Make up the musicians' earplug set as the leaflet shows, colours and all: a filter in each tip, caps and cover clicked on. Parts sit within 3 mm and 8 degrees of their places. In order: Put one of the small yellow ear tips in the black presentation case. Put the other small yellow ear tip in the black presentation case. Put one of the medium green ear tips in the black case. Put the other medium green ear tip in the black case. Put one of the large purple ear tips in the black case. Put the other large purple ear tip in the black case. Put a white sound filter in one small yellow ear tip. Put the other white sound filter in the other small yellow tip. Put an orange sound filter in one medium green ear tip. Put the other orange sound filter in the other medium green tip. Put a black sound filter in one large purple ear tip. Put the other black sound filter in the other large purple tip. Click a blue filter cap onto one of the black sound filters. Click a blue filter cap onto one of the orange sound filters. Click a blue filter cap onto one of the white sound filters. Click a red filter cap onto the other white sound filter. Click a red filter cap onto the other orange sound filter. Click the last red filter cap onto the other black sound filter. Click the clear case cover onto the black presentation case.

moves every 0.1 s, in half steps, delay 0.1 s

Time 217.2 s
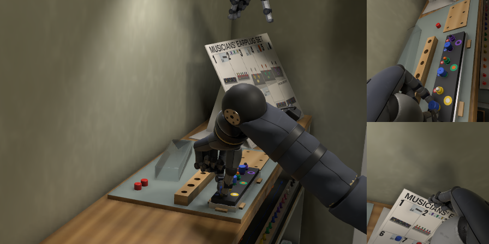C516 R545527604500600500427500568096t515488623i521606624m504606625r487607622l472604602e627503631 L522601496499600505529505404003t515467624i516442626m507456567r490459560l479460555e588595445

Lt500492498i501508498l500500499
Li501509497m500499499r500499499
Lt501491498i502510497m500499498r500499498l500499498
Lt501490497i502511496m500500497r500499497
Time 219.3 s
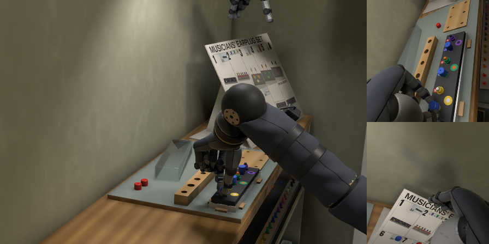C516 R545527604500600500427500568096t515488623i521606624m504606625r487607622l472604602e627503631 L522601496499600505529505404003t515467625i516442626m507456567r490458560l479460554e588595445

Lt500497499i500503499
Lt500499500i500501500m500500499r500500499l500500499
Lt500502500i500499500
Lt500503500i500497500
Lt500504500i499496500
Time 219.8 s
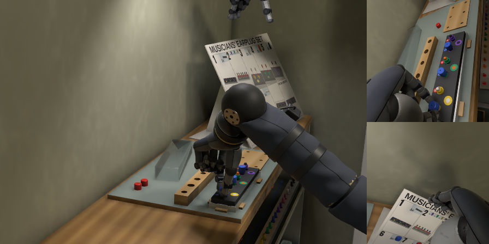C516 R545527604500600500427500568096t515488623i521606624m504606625r487607622l472604602e627503631 L522601496499600505529505404005t515468625i516441626m507456567r490458560l478460554e588595445

Lt500505500i499493500m500500502r500500502l500500502
Lt500502500r500502503l500500503
Lm499499504r500502503
Lt500499500i500499500m499500502r500502503
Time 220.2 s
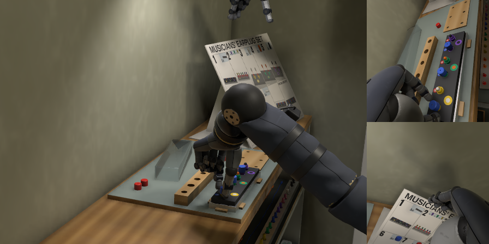C516 R545527604500600500427500568096t515488623i521606624m504606625r487607622l472604602e627503631 L522601496499600505529505404013t515473625i515435626m507456568r490459561l478460555e588595445

Lm500500502r500500502l500500502
Lm500500502r500500502
Li500501499m500500502r500499502l501501503
Lm500500502
hold
Lm500500501r500500501
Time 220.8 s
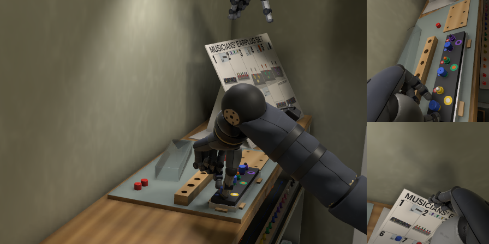C516 R545527604500600500427500568096t515488623i521606624m504606625r487607622l472604602e627503631 L522601496499600505529505404012t515472625i515435625m506456573r490460565l479461560e588595445

L500494500m500501501
L502484500
L498476502
L490476504m500500501
L480482508500494500500
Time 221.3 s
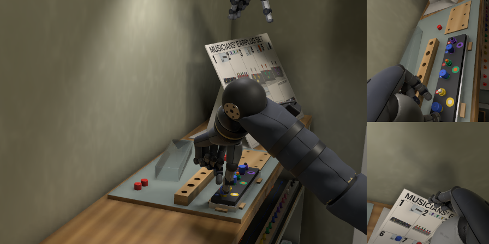C516 R545527604500600500427500568096t515488623i521606624m504606625r487607622l472604602e627503631 L522598496499600505529505404012t515472625i515435625m507457574r490460566l479461560e586594444

L468492515500484500500
L458498519500478500500
L452500523500476500500
L450502523500474502500
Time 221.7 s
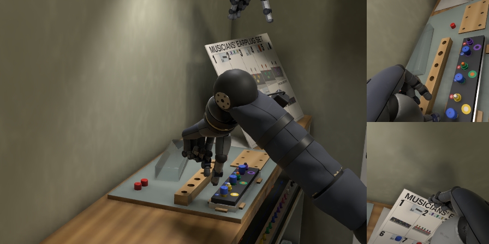C516 R545527604500600500427500568096t515488623i521606624m504606625r487607622l472604602e627503631 L515595499498600505539505408012t515472625i515435625m507457574r490460566l479461560e580593446

L448502523500472502500
L448502523500470500500
L446502523500470502500
L446502523500472502500
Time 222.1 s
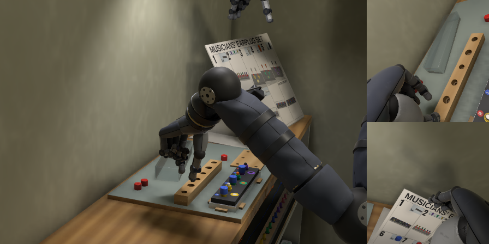C516 R545527604500600500427500568096t515488623i521606624m504606625r487607622l472604602e627503631 L504596504498600504557505418012t515472625i515435625m507457574r490460566l479461560e573594450

L448502525500472502500e471512551
L450502525500472500500e473516565
L450500525500472500500e473512559
L452500523500476502500e475508556
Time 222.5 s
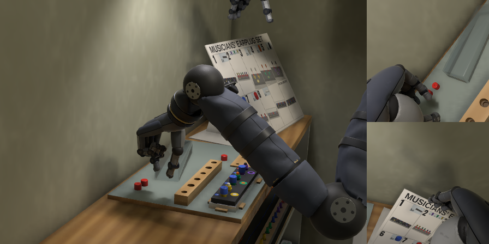C516 R545527604500600500427500568096t515488623i521606624m504606625r487607622l472604602e627503631 L492596510497600503574505433012t515472625i515435625m507457574r490460566l479461560e566595460

L456502521500480502500e479508560
L464506517500486502500e487506550
L476514512
L488520506
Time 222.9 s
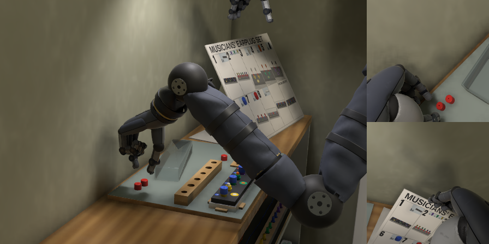C516 R545527604500600500427500568096t515488623i521606624m504606625r487607622l472604602e627503631 L482597514496600503583505445012t515472625i515435625m507457574r490460566l479461560e561597472

L496524502500500500500
L500518500
L500508500
hold
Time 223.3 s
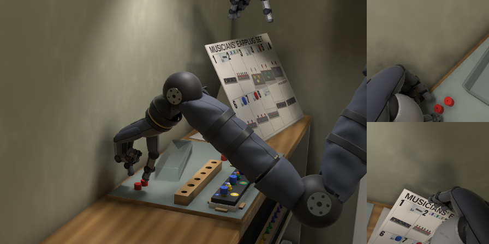C516 R545527604500600500427500568096t515488623i521606624m504606625r487607622l472604602e627503631 L480602515496600503584505445012t515472625i515435625m507457574r490460566l479461560e562598474

hold
hold
L502502500
L502506500
L500508500
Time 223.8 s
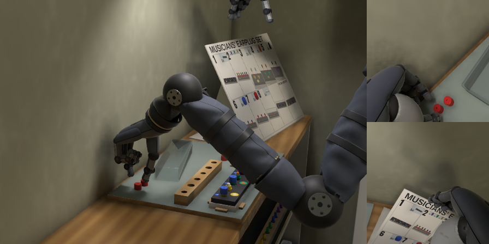C516 R545527604500600500427500568096t515488623i521606624m504606625r487607622l472604602e627503631 L480602515496600503584505445012t515472625i515435625m507457574r490460566l479461560e562598473

L500508500
L500510500
L500512500
L500510500
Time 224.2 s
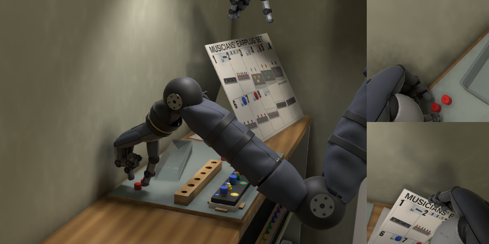C516 R545527604500600500427500568096t515488623i521606624m504606625r487607622l472604602e627503631 L480604515496600503584505445012t515472625i515435625m507457574r490460566l479461560e564598473

L500510500
L500508500
L502506500
hold
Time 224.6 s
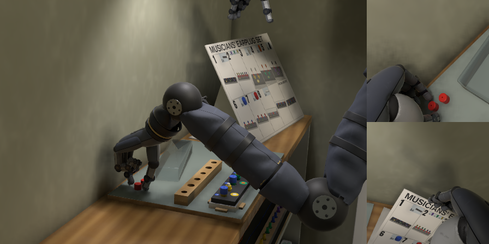C516 R545527604500600500427500568096t515488623i521606624m504606625r487607622l472604602e627503631 L480606515496600503584505445012t515472625i515435625m507457574r490460566l479461560e565599473

L500500500
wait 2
Lt500494499i500504500
hold
Lt500494500
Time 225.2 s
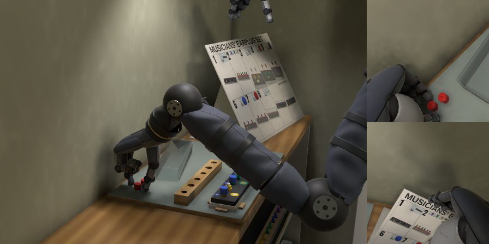C516 R545527604500600500427500568096t515488623i521606624m504606625r487607622l472604602e627503631 L480607515496600503584505445011t515471625i515435625m507457574r490460566l479461560e565599473

Lt500496500i500504500
Lt500501500i500501500
Lt500497499i500504499m500500499r500500499l500500499
Lt501493497i502508497m500500497r500500497l500500497
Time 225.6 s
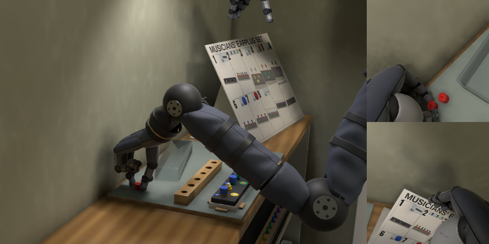C516 R545527604500600500427500568096t515488623i521606624m504606625r487607622l472604602e627503631 L480607515496600503584505445004t515467625i515439626m507457574r490460566l479461560e565599473

Li501507498
Lt501491498i501507498m500500497r500500497
Lm500500497r500500497l501499498
Lt501492498m500500497l501499498
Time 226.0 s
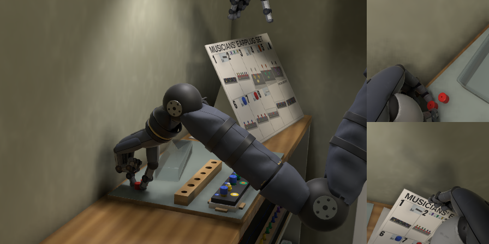C516 R545527604500600500427500568096t515488623i521606624m504606625r487607622l472604602e627503631 L480607515496600503584505445003t515466624i516440625m507456572r490460563l479461557e565599473

Lm500500497r500500497l501499498
Lm500500497r500500497l500500498
L500496500
L500486500t500493498m500500497r500499497l500500498
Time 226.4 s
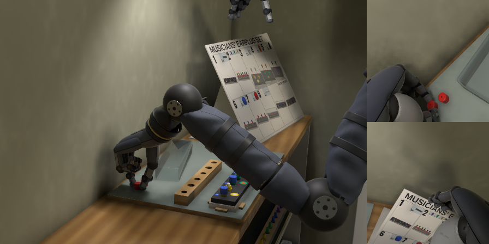C516 R545527604500600500427500568096t515488623i521606624m504606625r487607622l472604602e627503631 L480607515496600503584505445003t515465624i516440625m507456568r490460560l479460554e565599473

L502478500
L506474500m500500497l500499498
L512472498
L524476494m500499498r499499499
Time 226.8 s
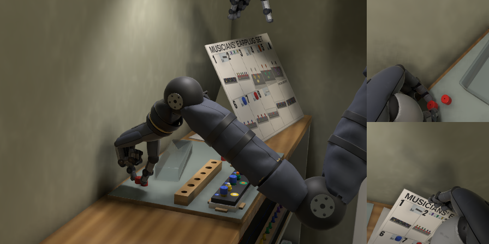C516 R545527604500600500427500568096t515488623i521606624m504606625r487607622l472604602e627503631 L481603515496600503584505445003t515465624i516440625m507456565r490459557l479460552e563598473

L534480491500504500500
L540482489500512500500
L544480487500520500500t501493498r500498499l500499499
L546480487500524500500
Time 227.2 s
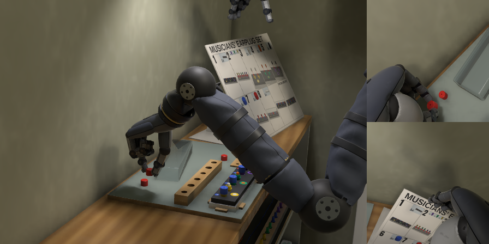C516 R545527604500600500427500568096t515488623i521606624m504606625r487607622l472604602e627503631 L487598513495600503581506442003t515465624i516440625m507455563r490458556l478459551e566599471

L548482487500526498500
L550488487500528498500
L552494485500528500500
L554498485500526500500
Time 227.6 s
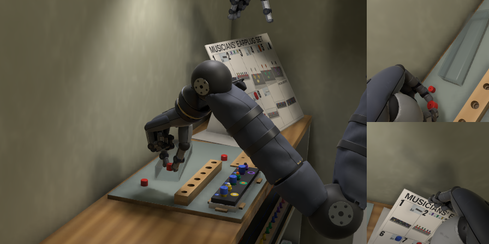C516 R545527604500600500427500568096t515488623i521606624m504606625r487607622l472604602e627503631 L498594510496600504568506427003t515466624i516440625m507455563r490457556l478458551e569599466

L552500487500526498500
L550500485500526498500
L550500487500526498500
L548500487500524498500
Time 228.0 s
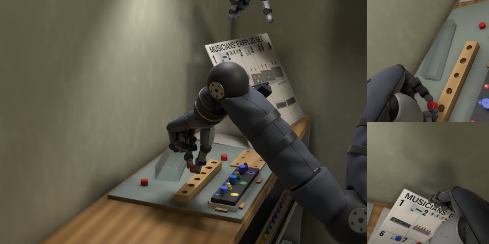C516 R545527604500600500427500568096t515488623i521606624m504606625r487607622l472604602e627503631 L510594507497600505552506415003t515466624i516440625m507455563r490457556l478458551e575600461

L546500487500522500500e525492461
L544500489500516500500e527486453
L538502489500510498500e525494469
L532506491500506498500e526502489
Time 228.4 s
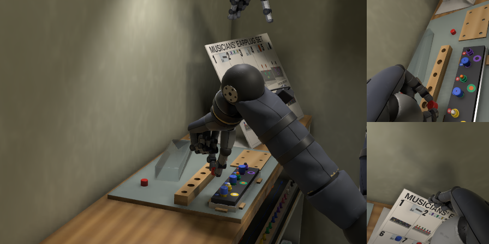C516 R545527604500600500427500568096t515488623i521606624m504606625r487607622l472604602e627503631 L520594504497600505538505407003t515466624i516440625m507455563r490457556l478458551e581598453

L524508494
L514514498
L506516500
hold
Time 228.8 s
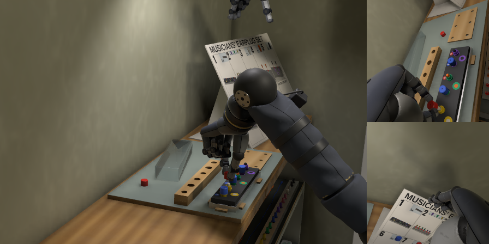C516 R545527604500600500427500568096t515488623i521606624m504606625r487607622l472604602e627503631 L526596503498600505535505407003t515466624i516440625m507455563r490457556l478458551e587599452

hold
L500500500
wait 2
L502502498
L502504498
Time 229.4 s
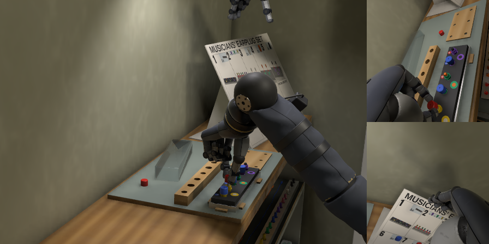C516 R545527604500600500427500568096t515488623i521606624m504606625r487607622l472604602e627503631 L526597503498600505535505407003t515466624i516440625m507455563r490457556l478458551e587599452

L500506500
L500506500
hold
hold
